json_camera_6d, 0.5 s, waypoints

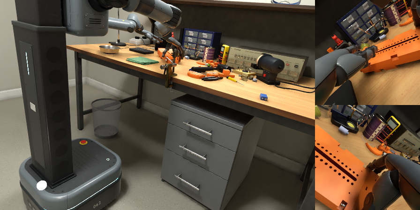R 107 -326 1478, -7 92 39, 97 -3 25, 96, tips 17 -23 116, 29 106 123, 6 101 125, -17 99 121. L -54 -417 1582, 9 89 45, -80 34 -50, 47, tips 71 -87 86, 34 -146 92, 6 -156 97, -22 -148 93. Camera 1044, 10 -92 -38
{"right": {"position": [0.107, -0.326, 1.478], "rotation": [-0.245, -0.391, 0.887, 0.967, -0.031, 0.253], "gripper": 0.096, "thumb": [0.017, -0.023, 0.116], "index": [0.029, 0.106, 0.123], "middle": [0.006, 0.101, 0.125], "ring": [-0.017, 0.099, 0.121]}, "left": {"position": [-0.054, -0.417, 1.582], "rotation": [0.594, 0.316, -0.740, -0.799, 0.340, -0.496], "gripper": 0.047, "thumb": [0.071, -0.087, 0.086], "index": [0.034, -0.146, 0.092], "middle": [0.006, -0.156, 0.097], "ring": [-0.022, -0.148, 0.093]}}

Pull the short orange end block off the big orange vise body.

{"right": {"position": [0.099, -0.337, 1.504], "rotation": [-0.247, -0.390, 0.887, 0.966, -0.028, 0.256], "gripper": 0.093, "thumb": [0.017, -0.016, 0.119], "index": [0.029, 0.102, 0.125], "middle": [0.006, 0.099, 0.125], "ring": [-0.018, 0.098, 0.121]}, "left": {"position": [-0.051, -0.397, 1.592], "rotation": [0.594, 0.316, -0.740, -0.799, 0.340, -0.496], "gripper": 0.048, "thumb": [0.072, -0.087, 0.086], "index": [0.034, -0.146, 0.092], "middle": [0.006, -0.156, 0.097], "ring": [-0.022, -0.147, 0.093]}}
